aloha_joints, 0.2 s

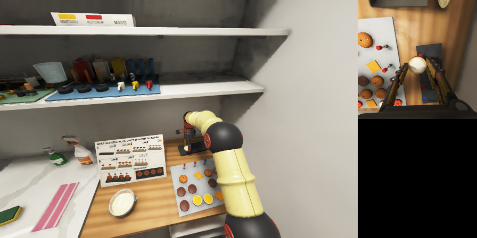R joints -8 27 20 72 0 60 88, 702 95 96, -1 0 -100, 98 17 -1, 54. Torso joints 198. Base. Camera 67 190 807, 82 -3 -57, -4 -100 0
[-0.137, 0.476, 0.353, 1.265, 0.006, 1.051, 1.529, 0.41, 0.198, 0.000, 0.000, 0.000]

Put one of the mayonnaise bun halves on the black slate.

[-0.092, 0.583, 0.316, 1.152, 0.003, 1.087, 1.477, 0.39, 0.198, 0.000, 0.000, 0.000]
